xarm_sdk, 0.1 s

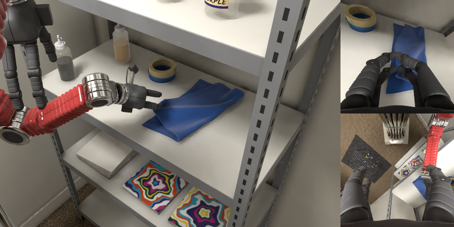R 339 14 1323, 0 0 -100, 0 100 0, 126, tips 18 -74 147, 18 74 147, -18 74 147, -18 -74 147. L 581 292 1021, 69 45 -57, 67 -69 26, 0, tips 18 2 147, 18 -6 148, -18 -7 147, -18 9 147. Camera 516 -510 1669, 10 74 -66, 99 -13 0
right.set_servo_cartesian([338.7, 13.9, 1322.8, -180.0, -0.2, -180.0])
right.set_gripper_position(850)
right.move_thumb(18.4, -73.8, 146.7)
right.move_index(18.4, 73.6, 146.7)
right.move_middle(-18.4, 73.6, 146.7)
right.move_ring(-18.4, -73.6, 146.7)
left.set_servo_cartesian([581.1, 292.2, 1021.0, 155.5, -51.3, 63.8])
left.set_gripper_position(0)
left.move_thumb(18.1, 2.1, 146.8)
left.move_index(18.4, -6.5, 148.2)
left.move_middle(-18.4, -6.8, 146.6)
left.move_ring(-18.4, 8.6, 147.1)

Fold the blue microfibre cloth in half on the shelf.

right.set_servo_cartesian([338.8, 13.9, 1322.7, -180.0, -0.1, -180.0])
left.set_servo_cartesian([562.9, 272.5, 1010.6, 155.5, -51.3, 63.9])
left.move_thumb(18.2, -32.8, 119.9)
left.move_index(18.4, 42.7, 104.3)
left.move_middle(-18.4, 39.4, 107.5)
left.move_ring(-18.4, -39.5, 106.7)
